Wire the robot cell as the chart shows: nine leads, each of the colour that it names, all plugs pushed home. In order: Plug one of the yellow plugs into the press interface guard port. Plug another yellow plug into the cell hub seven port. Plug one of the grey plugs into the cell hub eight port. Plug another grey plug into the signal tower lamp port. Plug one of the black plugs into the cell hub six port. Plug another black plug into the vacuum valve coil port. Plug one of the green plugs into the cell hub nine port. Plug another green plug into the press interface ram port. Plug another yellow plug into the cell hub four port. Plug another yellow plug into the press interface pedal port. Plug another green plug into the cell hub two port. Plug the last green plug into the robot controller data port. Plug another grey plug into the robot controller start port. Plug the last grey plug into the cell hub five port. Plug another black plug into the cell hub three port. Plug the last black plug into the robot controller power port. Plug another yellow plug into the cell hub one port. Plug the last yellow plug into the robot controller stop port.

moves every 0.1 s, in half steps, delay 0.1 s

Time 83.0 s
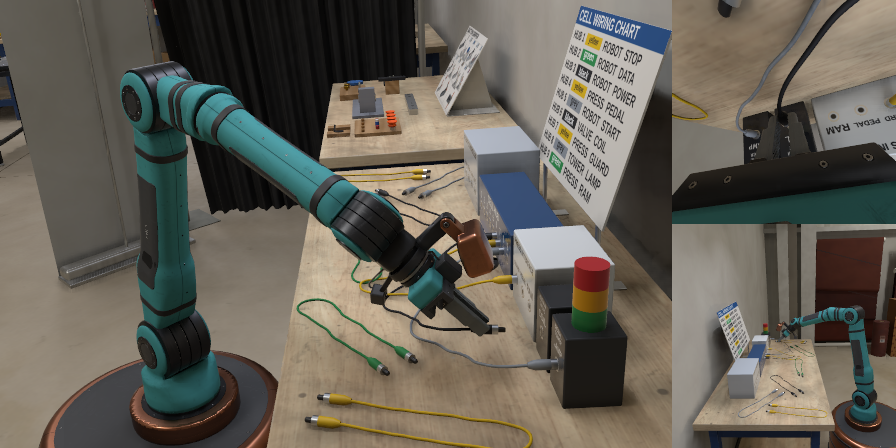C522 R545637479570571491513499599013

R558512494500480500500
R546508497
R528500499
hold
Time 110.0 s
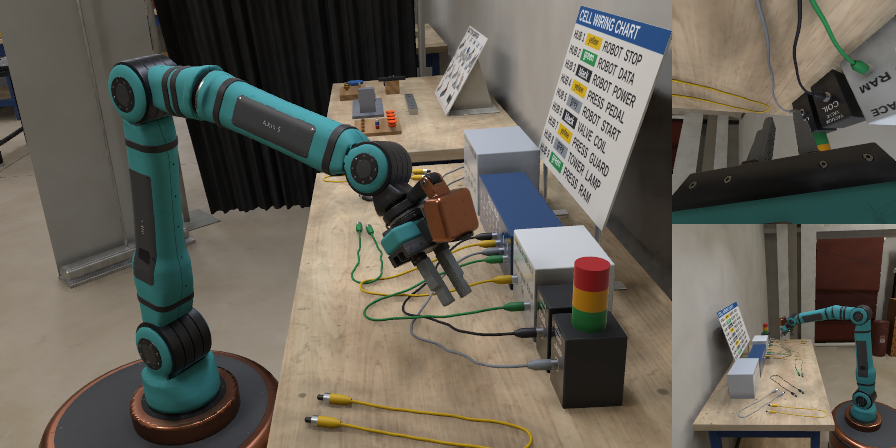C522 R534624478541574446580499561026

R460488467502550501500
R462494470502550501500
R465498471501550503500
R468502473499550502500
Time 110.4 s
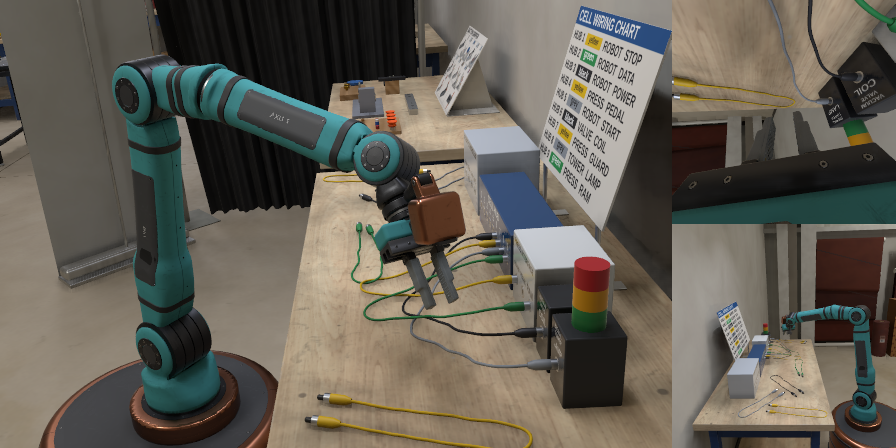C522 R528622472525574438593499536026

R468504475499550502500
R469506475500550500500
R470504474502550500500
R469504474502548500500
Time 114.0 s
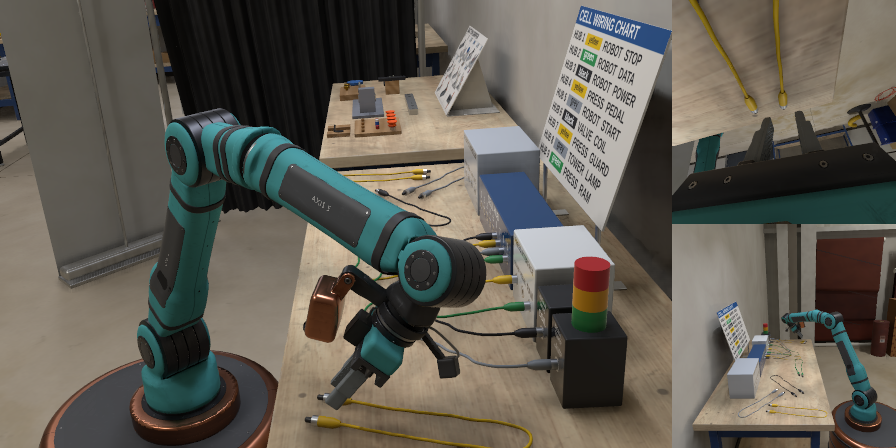C522 R488639446438578509485499401031

R476532502503500508500
R478540502
R482542503501500506500
R488534502
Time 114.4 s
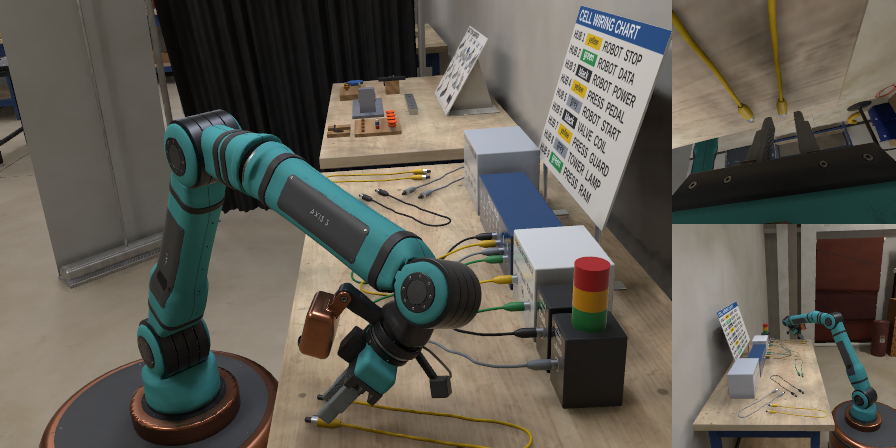C522 R484645446435575510484500401028

R494522501
R498510500
R498502500
hold
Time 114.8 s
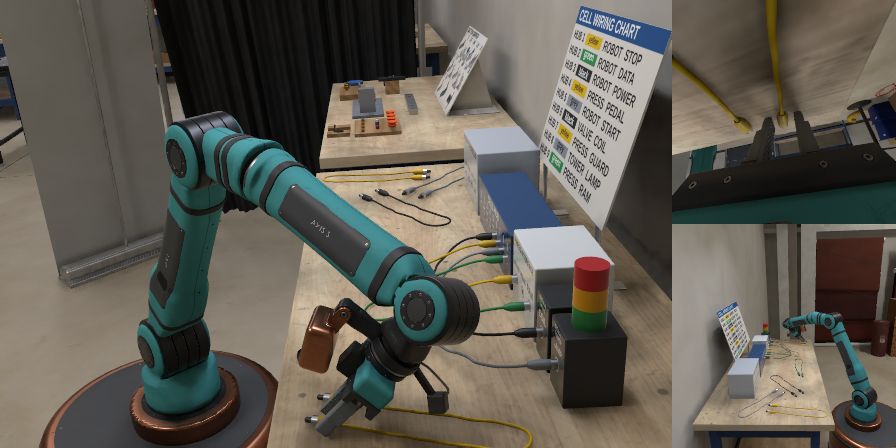C522 R483650446434574510484500401028

hold
R498496502500500500472
hold
hold
hold
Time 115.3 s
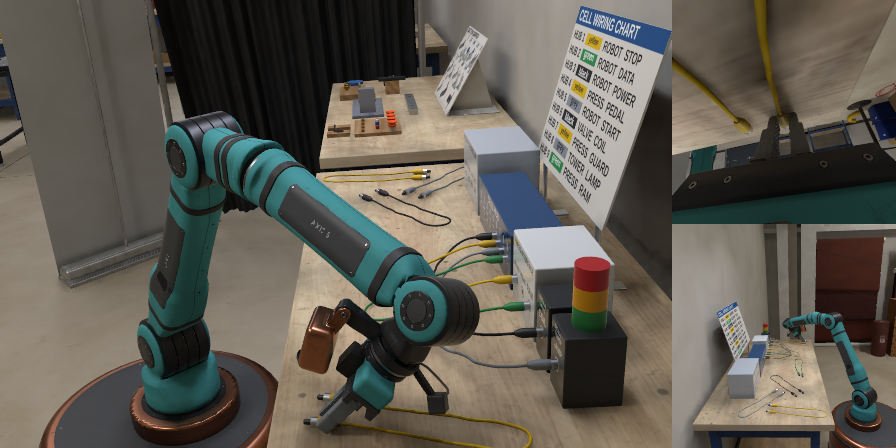C522 R483650446434574510484500401014

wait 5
R498496502
hold
hold
R498474502
R501454504500496500500
R504438512500484500500
R509438519500470500500
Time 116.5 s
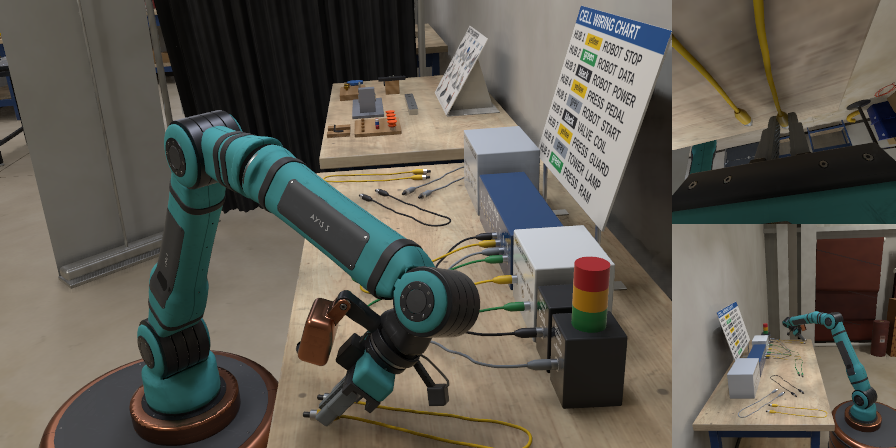C522 R483645446434574510486500401013

R514444526498458500500
R517452531498454498500
R517460530498452500500
R519460529500452500500
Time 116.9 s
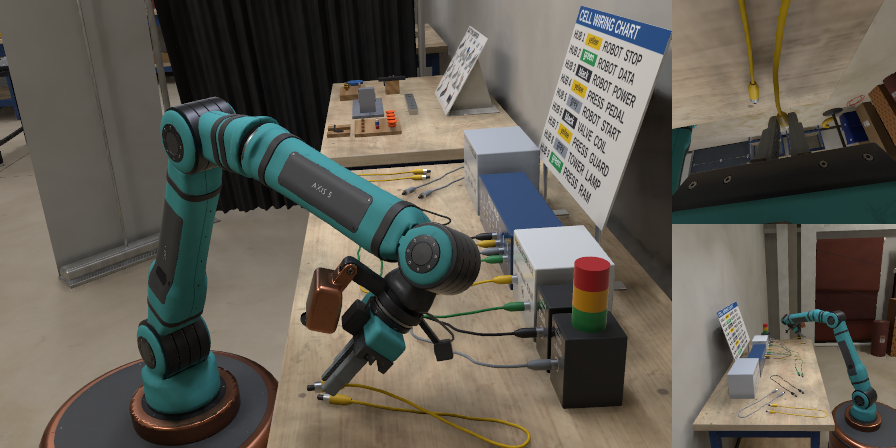C522 R486637450433574494509500400013

R519462528500452500500
R521462530500452498500
R519462530499454498500
R518462527498454499500
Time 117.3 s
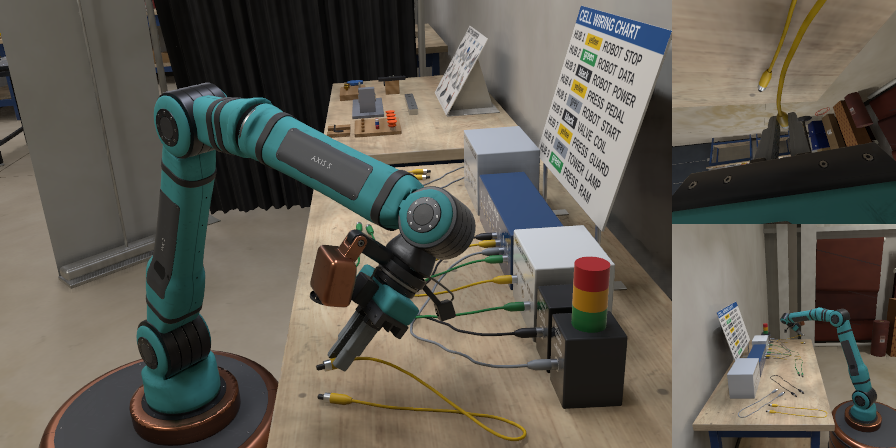C522 R489631455438574476536500407013

R519460527498452499500
R519460530498452499500
R518460532500452500500
R516462530500452500500
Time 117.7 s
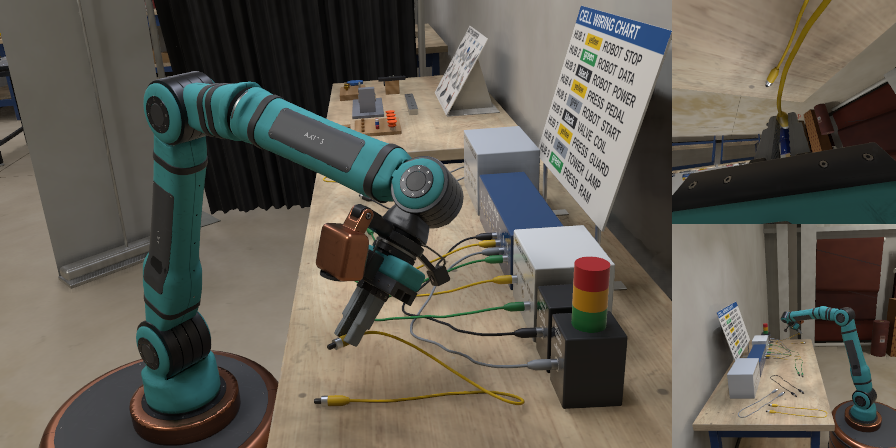C522 R493625459446574460560500420013

R518468535500452500500
R520474540500452497500
R523480550499452499500
R525486559499452498500
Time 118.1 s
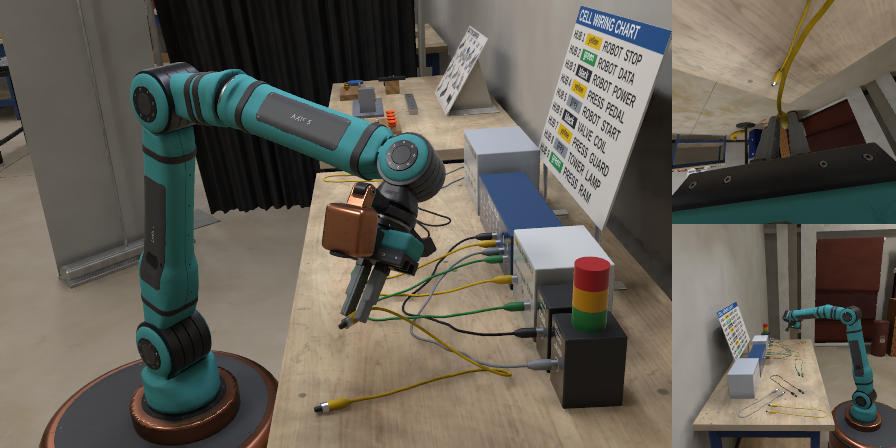C522 R496620465460574447580500440013

R525488566499454498500
R525486569502454499500
R526488568502452499500
R527492567502452499500
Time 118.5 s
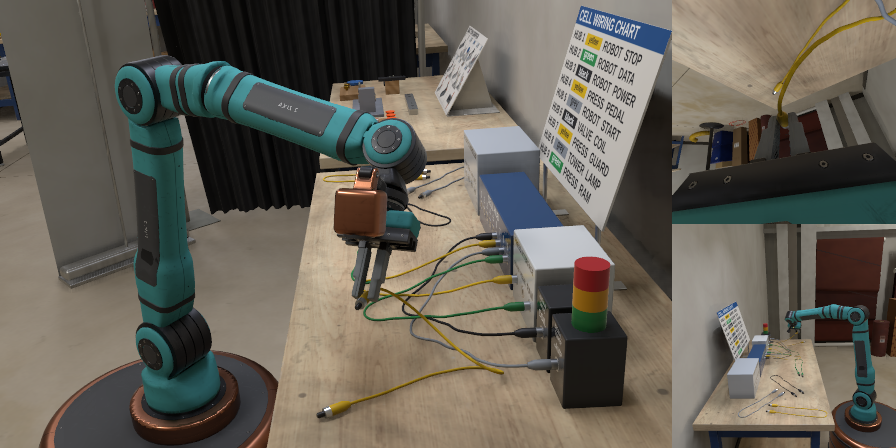C522 R501618475475574437593500463013

R525492565499452498500
R526490565499452498500
R528488566500452498500
R529488565500452500500
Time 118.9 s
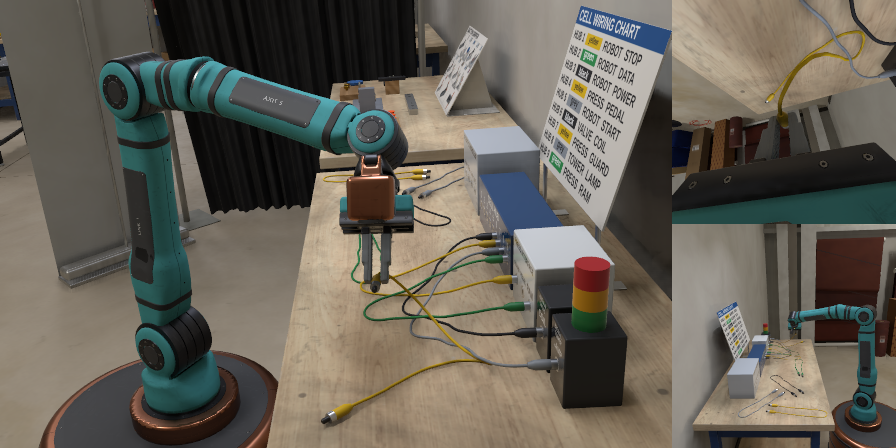C522 R506617486494574433600500491013

R528490564500452500500
R526494566500452500500
R525494568500452498500
R526496571502452498500
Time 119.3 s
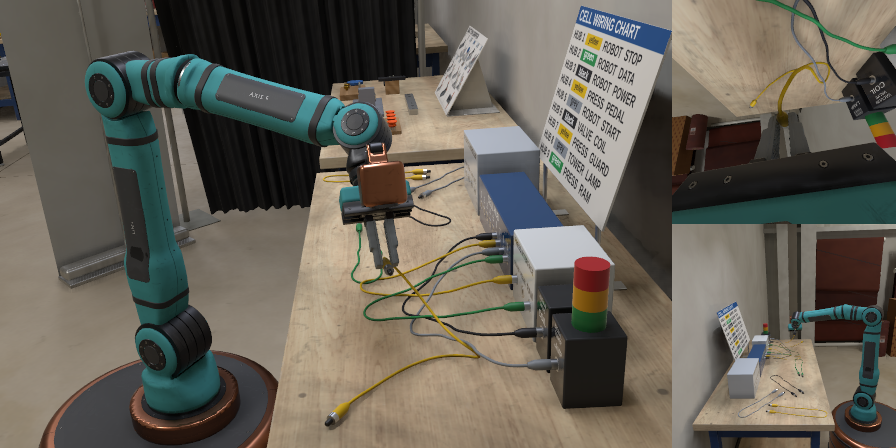C522 R510616497512574434598500518013

R529494574502452498500
R529496577502452499500
R532500587501452498500
R533508596500452500500
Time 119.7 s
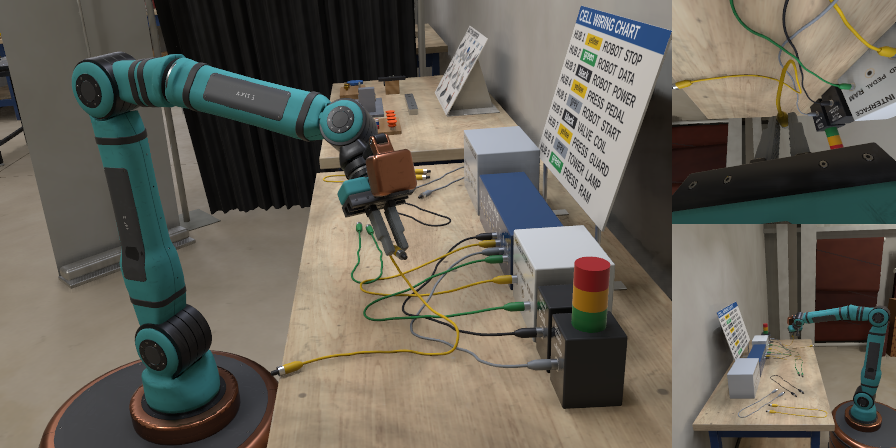C522 R515616507528574439591500542013

R535512603500452500500
R538510609501452498500
R536510613501452498500
R538508616501452498500
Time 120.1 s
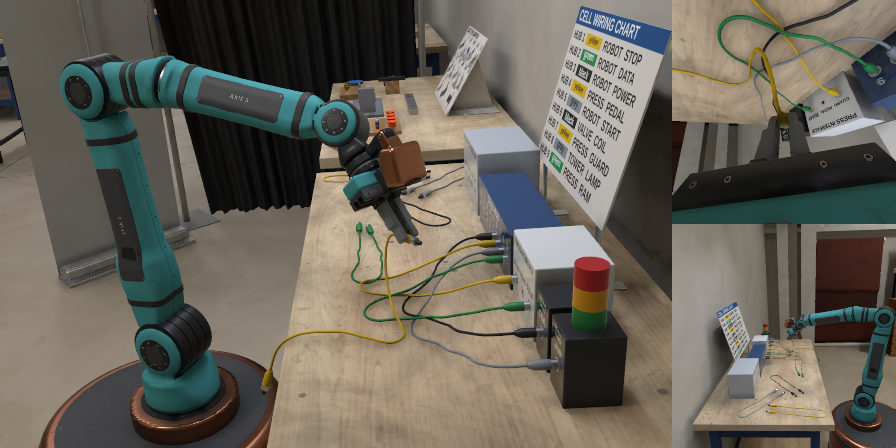C522 R522618526545574450574500567013

R538512615503452500500
R540514614503452500500
R540516613503452500500
R538520614502452499500
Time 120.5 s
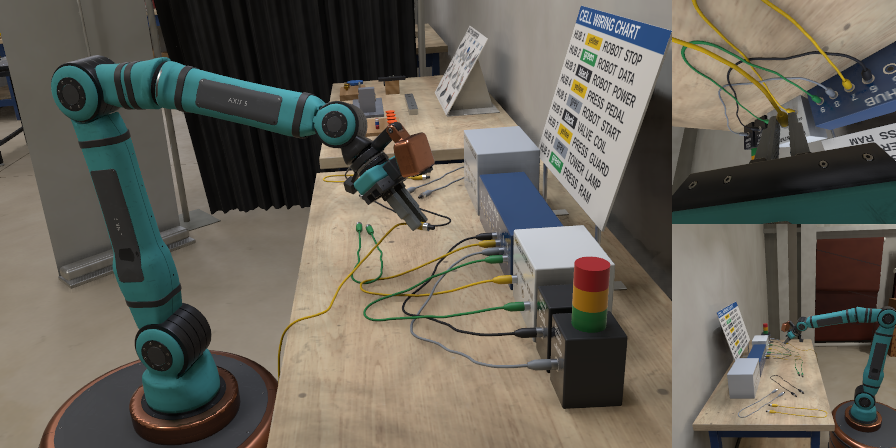C522 R528620543556574462556501583013

R541522615502452499500
R541524616502454499500
R551532615502458499500
R560538611502462499500
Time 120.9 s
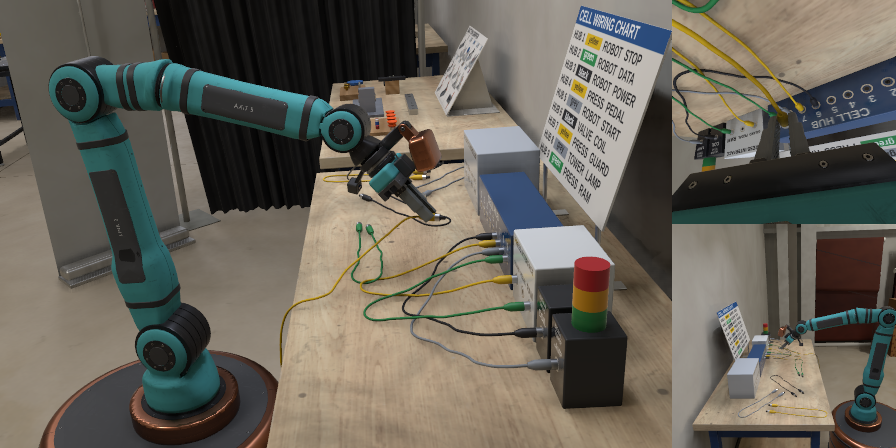C522 R536624564564574481528501596013

R568546606502464499500
R568552600502468502500
R567556581502474500500
R567554557502482500500
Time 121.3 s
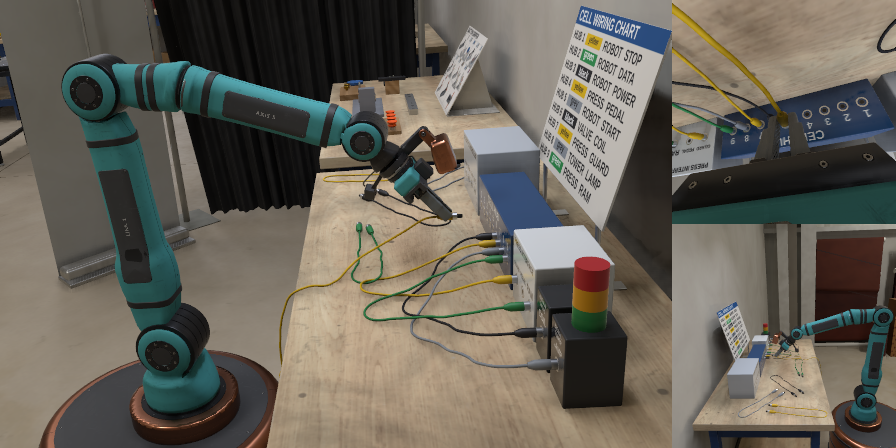C522 R547632582567574494509501600013

R560540532
R549526516
R530510507
hold
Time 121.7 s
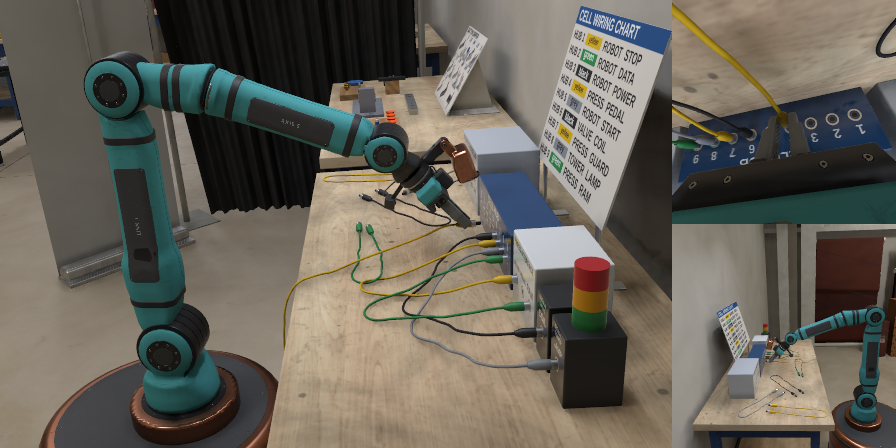C522 R557639587567574498503500600013

hold
hold
hold
hold
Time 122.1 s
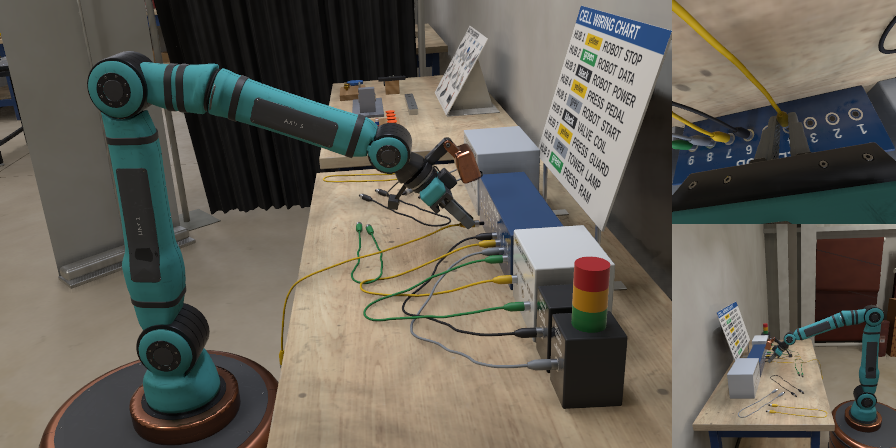C522 R558639587567574498503500600013

hold
R498500498
hold
hold
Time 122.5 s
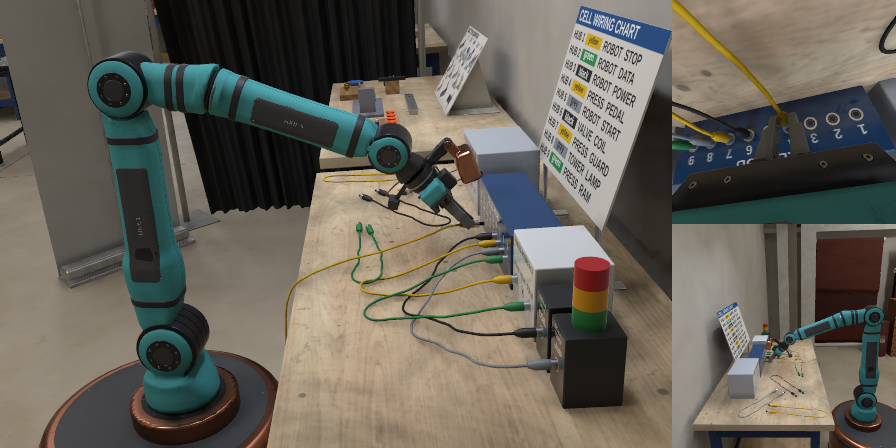C522 R558639587567574498503500600013

hold
hold
hold
hold
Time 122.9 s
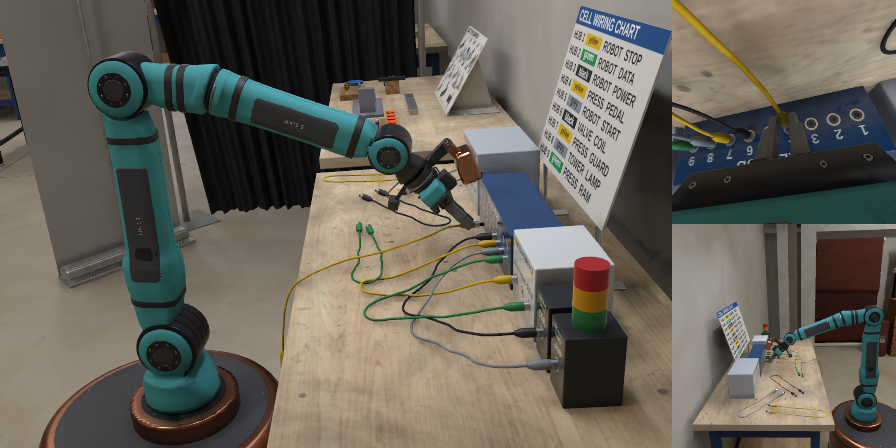C522 R558639587567574498503500600013

hold
hold
hold
hold
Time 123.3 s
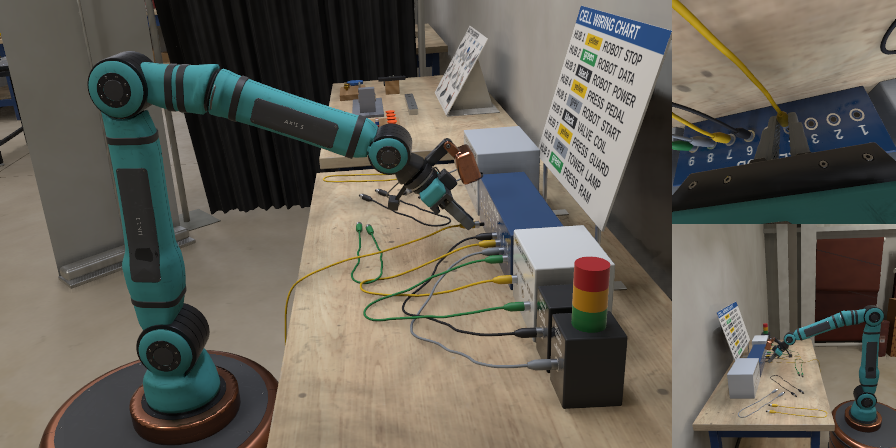C522 R558639587567574498503500600013

hold
hold
hold
hold
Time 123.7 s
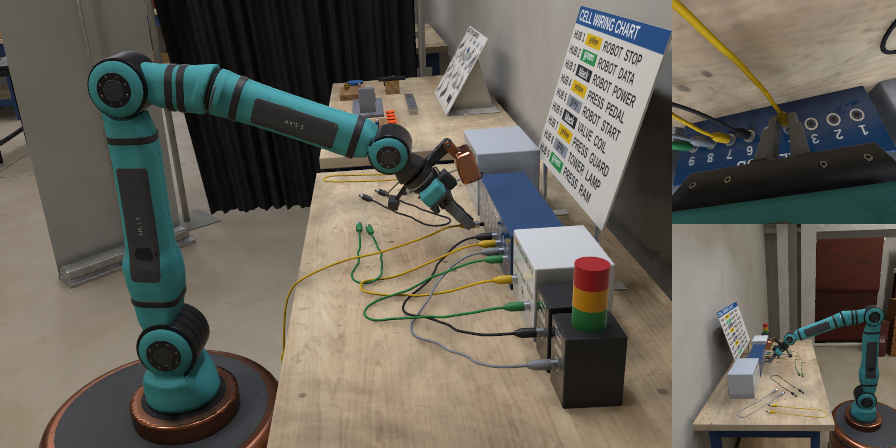C522 R558639587567574498503500600013

hold
hold
hold
hold
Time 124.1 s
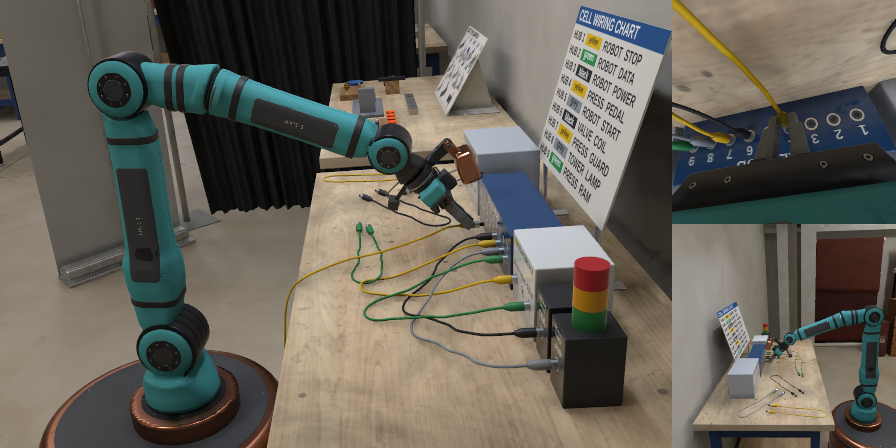C522 R558639587567574498503500600013

hold
hold
hold
hold
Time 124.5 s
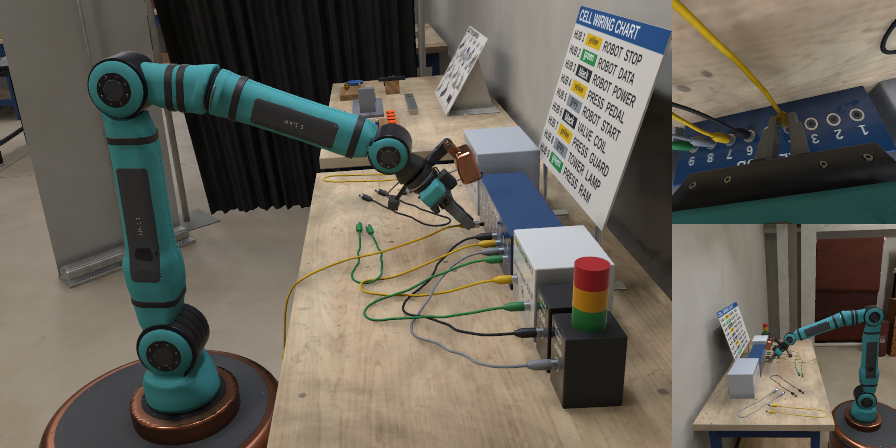C522 R558639587567574498503500600013

hold
hold
R504496504500498500500
R510494508500496500500
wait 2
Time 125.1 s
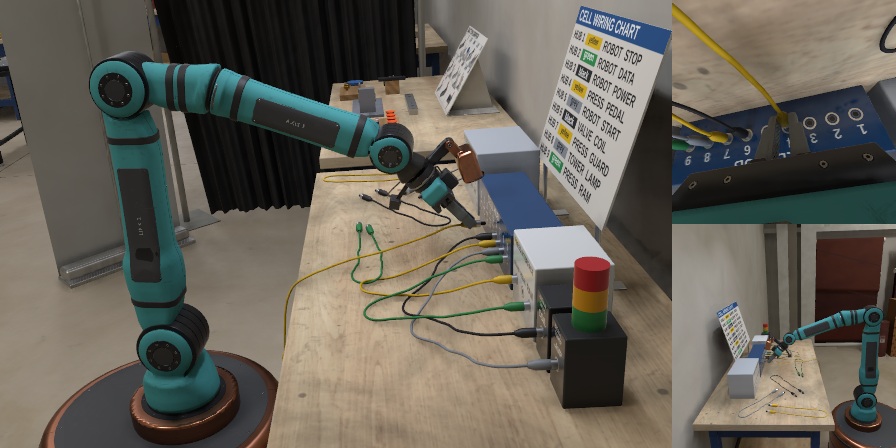C522 R559639588567574499501500600013

R500496502500498498500
hold
hold
hold
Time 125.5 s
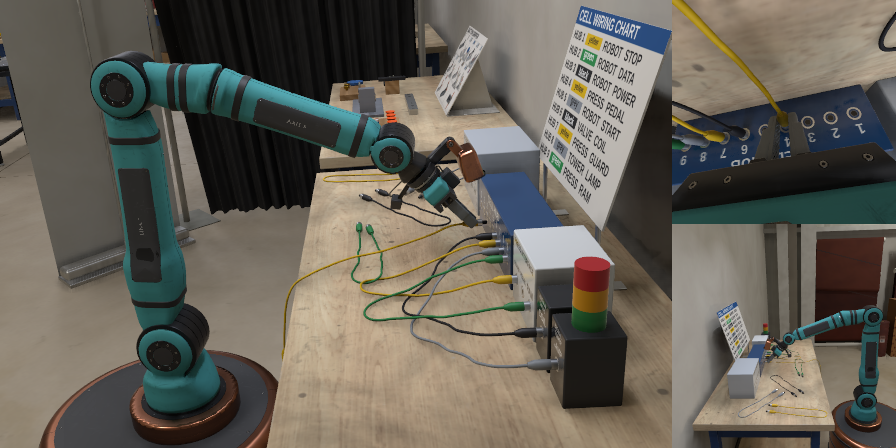C522 R559639588567574500500500600013

hold
hold
hold
hold
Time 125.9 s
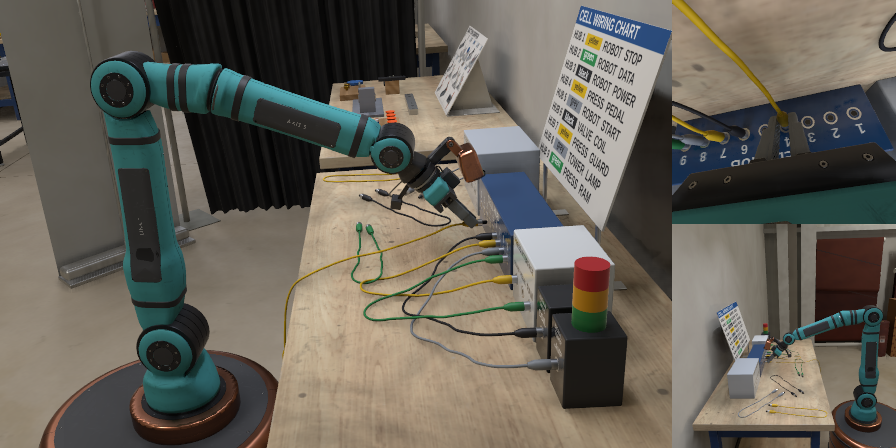C522 R559639588567574500500500600013

hold
hold
hold
hold
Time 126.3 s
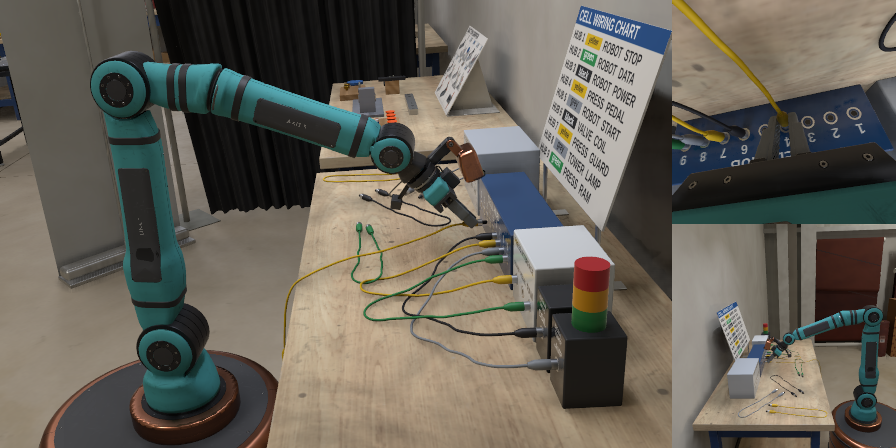C522 R559639588568574500500500600013

hold
hold
hold
hold
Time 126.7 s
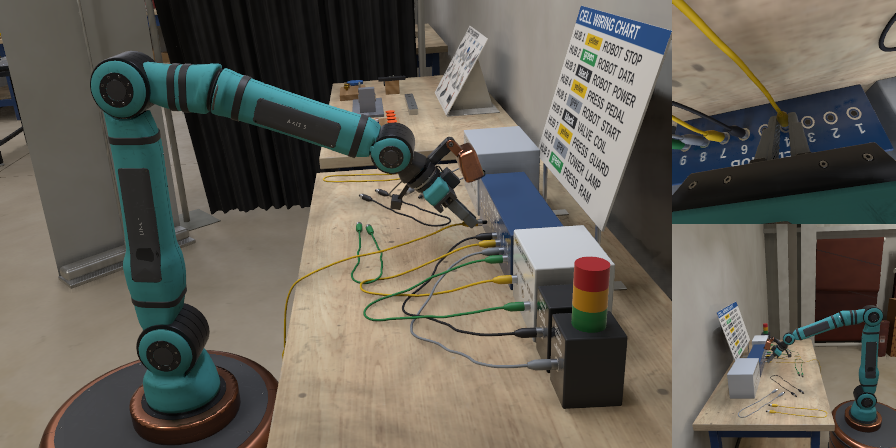C522 R559639588568574500500500600013

hold
hold
hold
hold
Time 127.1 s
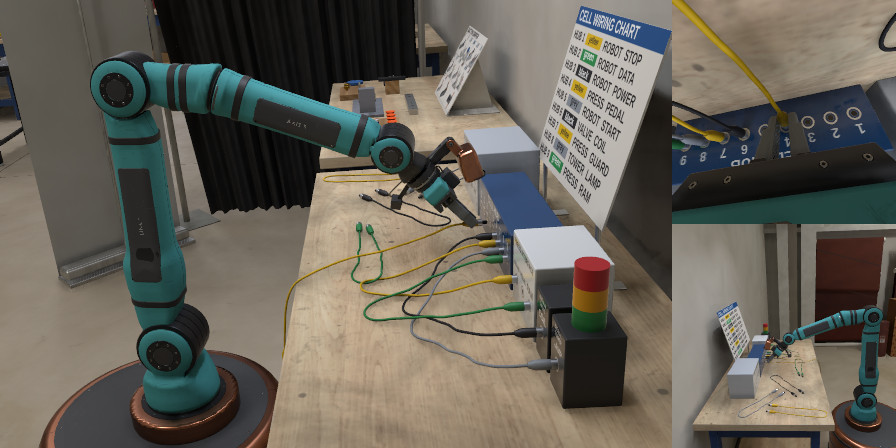C522 R559639588568574500500500600013

hold
hold
hold
R502496498
R504496496
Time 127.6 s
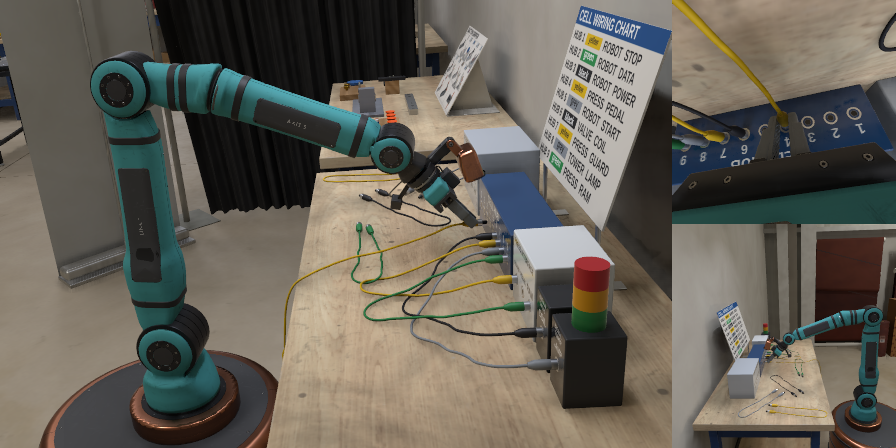C522 R559639588568574500500500600013

R508496496
R510496498
R510496500
R510498500
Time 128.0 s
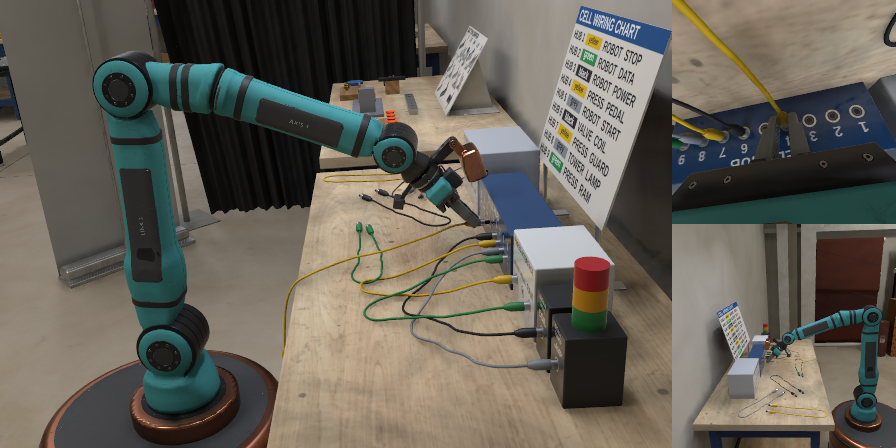C522 R561639588567574500500500600013

R510496502
R512498502
R512498502
R514500502500500496500
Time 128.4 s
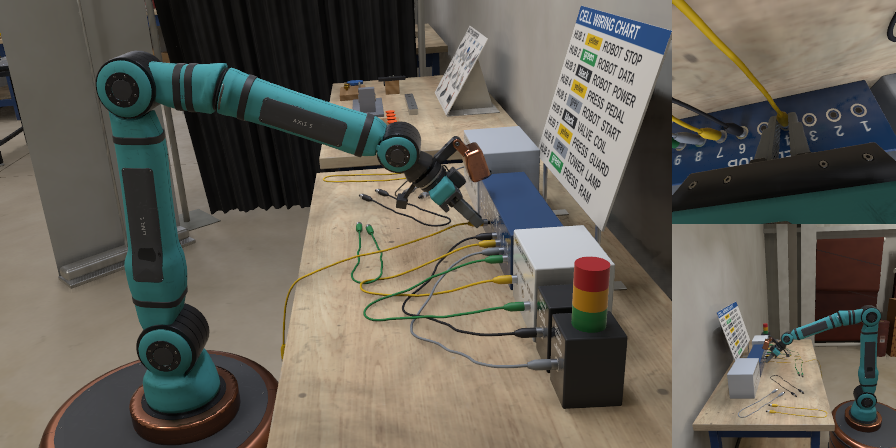C522 R562639588567574500500500600013

R516500502
R516500502
R512498502
R510498500
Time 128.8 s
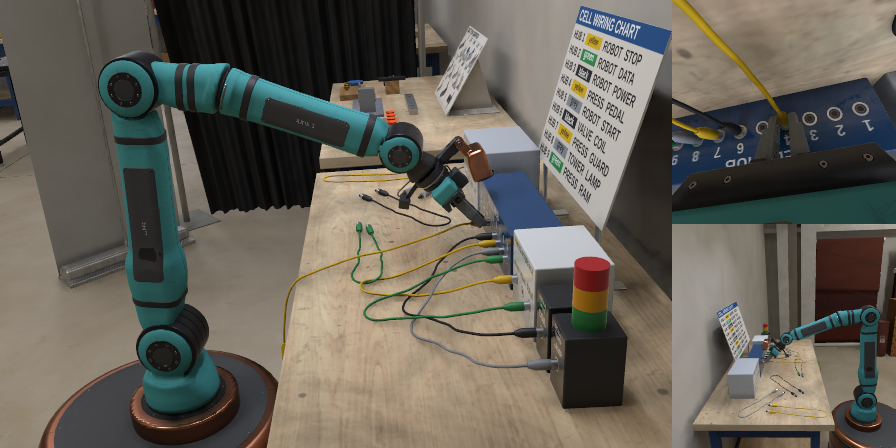C522 R563639588567574499501500600013

hold
hold
hold
hold
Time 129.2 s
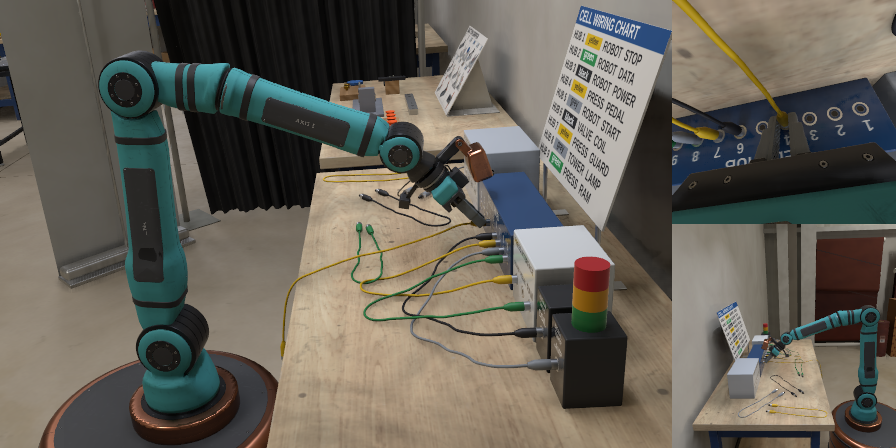C522 R563639588567574500501500600013

R506498502
R502498504
R498496502500500498500
R494496502
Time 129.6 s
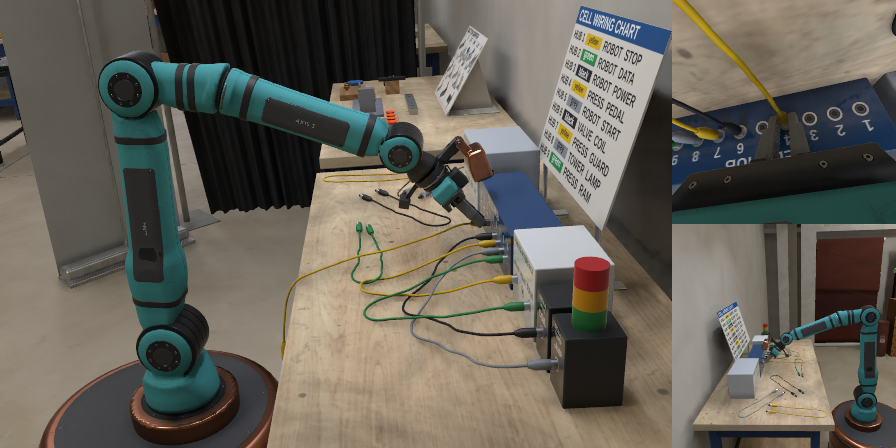C522 R563639588567574499501500600013

hold
hold
R494496502500500500514
R494496502500500502510
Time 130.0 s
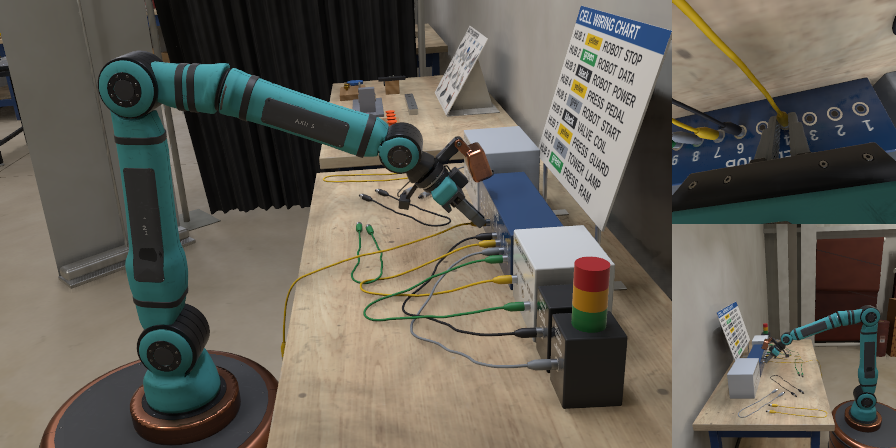C522 R563639588568574499501500600013

hold
hold
R498496500
R488482500
